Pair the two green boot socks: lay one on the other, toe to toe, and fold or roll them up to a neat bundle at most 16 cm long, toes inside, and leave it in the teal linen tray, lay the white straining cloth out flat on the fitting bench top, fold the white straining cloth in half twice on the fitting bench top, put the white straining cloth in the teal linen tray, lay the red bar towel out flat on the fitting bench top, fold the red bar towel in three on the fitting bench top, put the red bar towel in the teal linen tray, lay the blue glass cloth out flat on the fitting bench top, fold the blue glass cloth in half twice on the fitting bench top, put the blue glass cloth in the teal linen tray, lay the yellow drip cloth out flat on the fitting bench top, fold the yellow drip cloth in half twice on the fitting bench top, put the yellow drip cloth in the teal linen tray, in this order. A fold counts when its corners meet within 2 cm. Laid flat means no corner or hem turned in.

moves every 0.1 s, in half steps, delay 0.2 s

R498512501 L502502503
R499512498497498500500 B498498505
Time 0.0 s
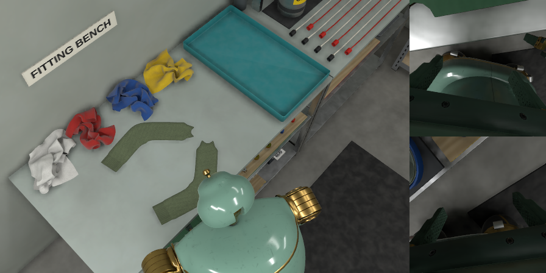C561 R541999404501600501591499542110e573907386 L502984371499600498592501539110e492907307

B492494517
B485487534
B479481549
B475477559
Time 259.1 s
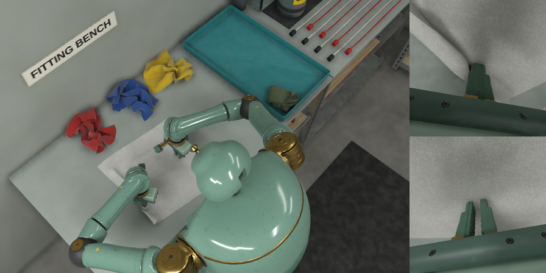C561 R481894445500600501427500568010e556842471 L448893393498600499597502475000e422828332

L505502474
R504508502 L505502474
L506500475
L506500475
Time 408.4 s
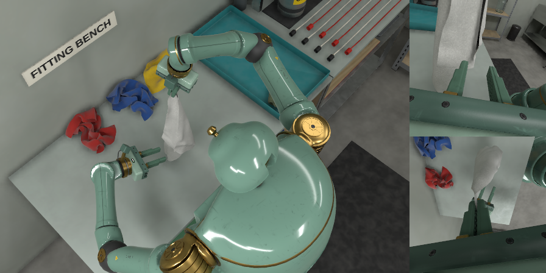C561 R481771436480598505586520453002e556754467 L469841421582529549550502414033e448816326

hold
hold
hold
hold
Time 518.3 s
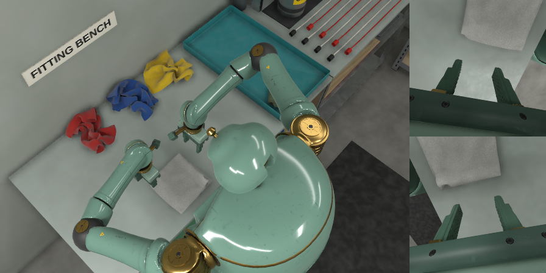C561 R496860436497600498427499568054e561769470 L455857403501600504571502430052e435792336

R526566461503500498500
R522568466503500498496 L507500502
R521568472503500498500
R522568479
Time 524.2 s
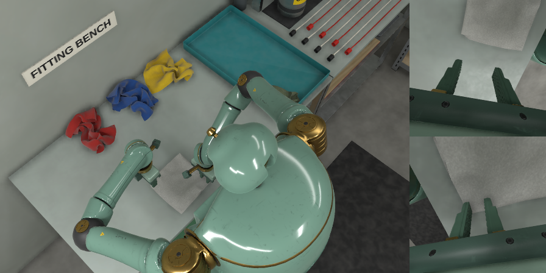C561 R508893419500600502427499568022e553793462 L456857403501600504571502430052e435792336

R505506504501500502496
hold
hold
R505506504502500499505
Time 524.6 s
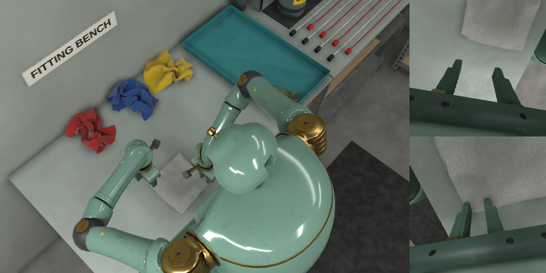C561 R508893419500600502427499568022e554793462 L456857403501600504571502430052e435792336

R507506502
R510506500500500500504
R511506502
R511506502500500500504
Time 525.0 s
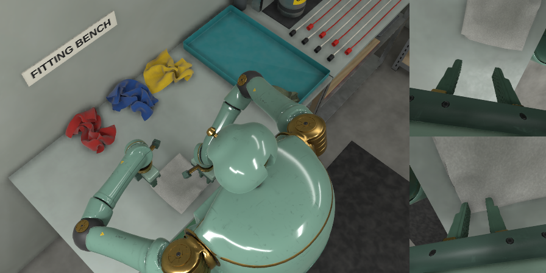C561 R508893418500600502427499568031e553793462 L456857403501600504571502430052e435792336

R510506500
R512506499502498499504
R512506499
R512506499501500502504
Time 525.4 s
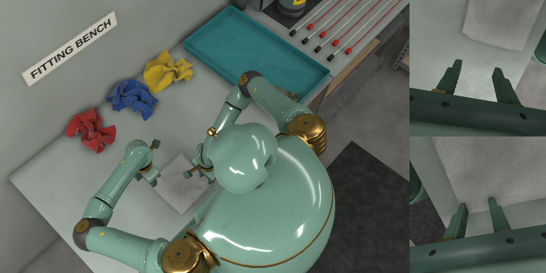C561 R508893418500600501427499568038e554793462 L456857403501600504571502430052e435792336

hold
R510506500
R508506501502500499500
hold
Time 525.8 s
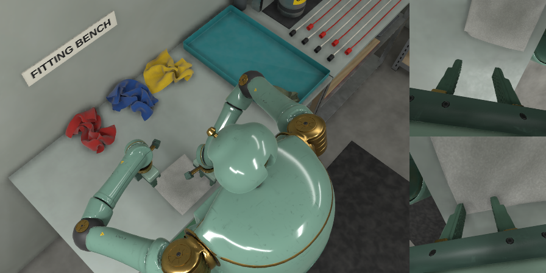C561 R509893417499600502427498568042e554793462 L456857403501600504571502430052e435792336

hold
R508488504
R508470504500498500505
R505452506
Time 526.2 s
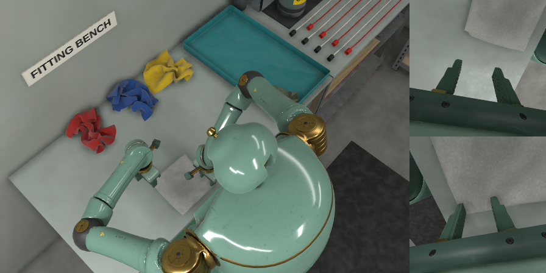C561 R510893417500600502427499568042e554793462 L456857403501600504571502430052e435792336

R501442512497500500500
R489434528497500500500
R477432542497500502503
R467440555497500502500
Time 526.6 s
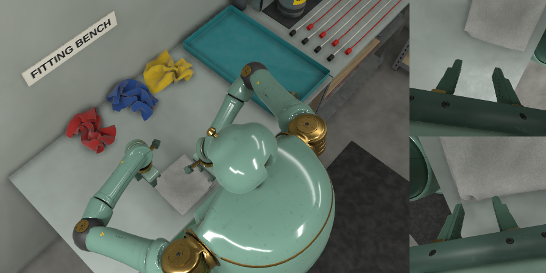C561 R509881419500600500427500568047e556786465 L456857403501600504571502430052e435792336

R463452563497500502500
R466466558
R476482545500500503500
R489494526
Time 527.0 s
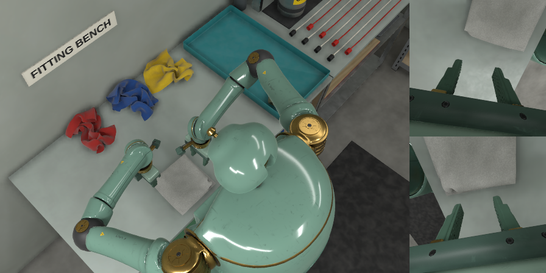C561 R501868430498600498427500568050e560776469 L456857403501600504571502430052e435792336

R501500512500500500504
hold
hold
hold
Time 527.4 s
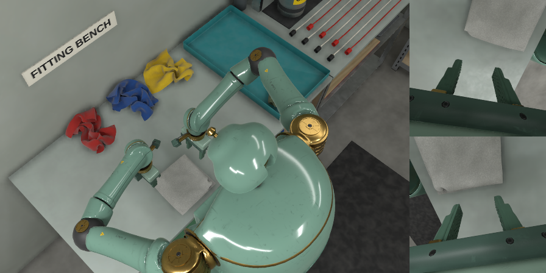C561 R498866434497600497427500568054e561774470 L456857403501600504571502430052e435792336

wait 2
R513510490502500499494
R522518476502500499488
R530528463502500499500
R534536452502500496492
R535546451
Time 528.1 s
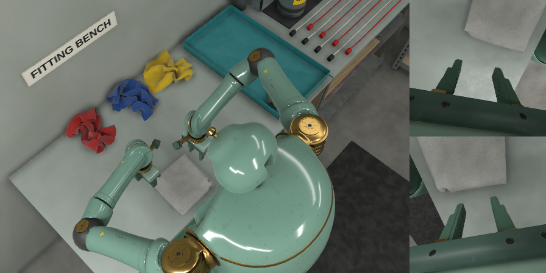C561 R499867431498600497427500568042e561775470 L456857403501600504571502430052e435792336

R535554456502500496492
R532560469503500498500
R527562480503500498500
R522562489e443536458
